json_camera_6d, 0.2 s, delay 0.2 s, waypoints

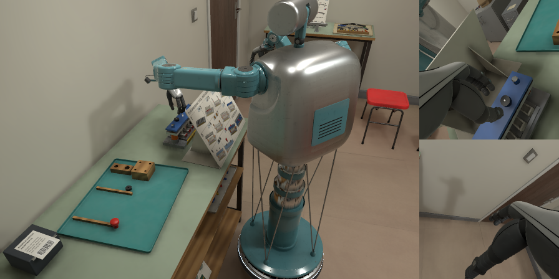R 267 -405 1734, 3 82 57, -50 -48 72, 96, tips 15 -12 123, 21 106 124, 4 106 125. L -160 -145 1517, 3 82 57, -72 -38 58, 37, tips 15 -21 124, 23 -73 125, 6 -73 126. Base. Camera 898, -3 -82 -57
{"right": {"position": [0.267, -0.405, 1.734], "rotation": [-0.864, 0.304, -0.401, -0.502, -0.479, 0.720], "gripper": 0.096, "thumb": [0.015, -0.012, 0.123], "index": [0.021, 0.106, 0.124], "middle": [0.004, 0.106, 0.125]}, "left": {"position": [-0.160, -0.145, 1.517], "rotation": [-0.696, 0.421, -0.582, -0.718, -0.378, 0.585], "gripper": 0.037, "thumb": [0.015, -0.021, 0.124], "index": [0.023, -0.073, 0.125], "middle": [0.006, -0.073, 0.126]}, "base": [0.000, 0.000, 0.000]}

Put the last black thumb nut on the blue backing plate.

{"right": {"position": [0.267, -0.405, 1.734], "rotation": [-0.864, 0.307, -0.399, -0.502, -0.476, 0.722], "gripper": 0.096, "thumb": [0.015, -0.012, 0.123], "index": [0.021, 0.106, 0.124], "middle": [0.004, 0.106, 0.125]}, "left": {"position": [-0.182, -0.113, 1.484], "rotation": [-0.033, 0.564, -0.825, -0.999, 0.008, 0.045], "gripper": 0.038, "thumb": [0.016, -0.020, 0.124], "index": [0.023, -0.073, 0.125], "middle": [0.006, -0.073, 0.126]}, "base": [0.000, 0.000, 0.000]}
